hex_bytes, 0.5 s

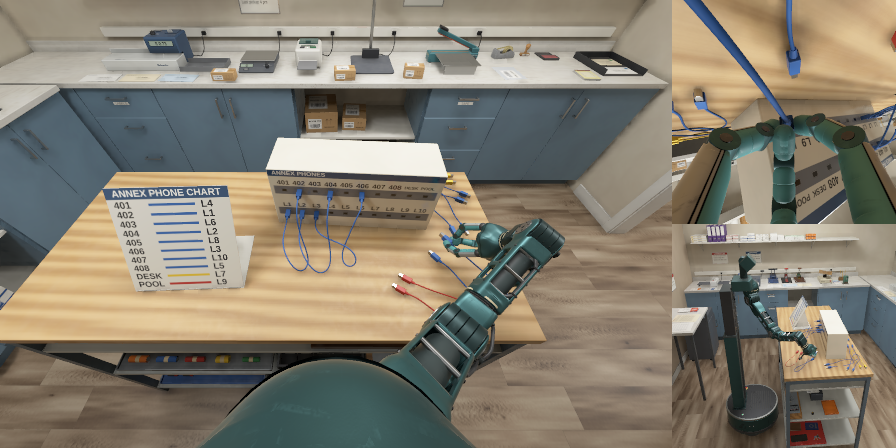R 332 603 450, -54 63 56, -81 -58 -13, 9, tips 0 -10 153, 15 9 154, 10 -6 134. Base. Head 0 50. Camera 688, 0 77 64, 100 0 0

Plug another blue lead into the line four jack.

763A997AF700562AA4FFF800800800800800800800800800800800800800800
